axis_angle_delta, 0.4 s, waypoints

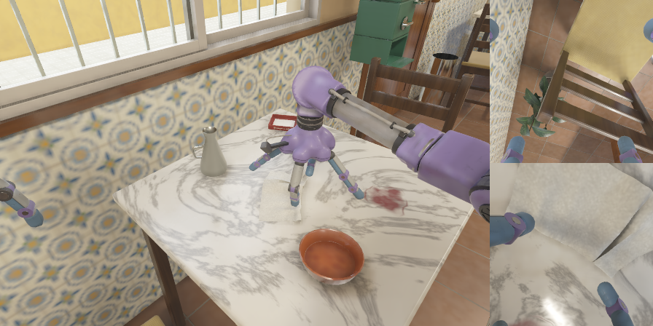R 589 -561 798, 0 0 -100, 28 -96 0, 111, tips 0 -67 179, 145 0 158, 0 63 179, -142 0 161. L 798 75 998, 6 5 -100, -47 -88 -7, 195, tips 0 110 179, 110 0 179, 0 -110 179, -110 0 179. Camera 269 5 1326, 56 -60 -58, -74 -67 -3

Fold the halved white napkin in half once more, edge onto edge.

right position: 1.3 0.6 -0.5; rotation: -0.05 0.02 1.00 8.8; gripper: 11.6; thumb: 0.0 -0.1 0.0; index: 0.1 0.0 -0.1; middle: 0.0 0.5 0.0; ring: -0.4 0.0 -0.4
left position: 0.0 0.0 0.0
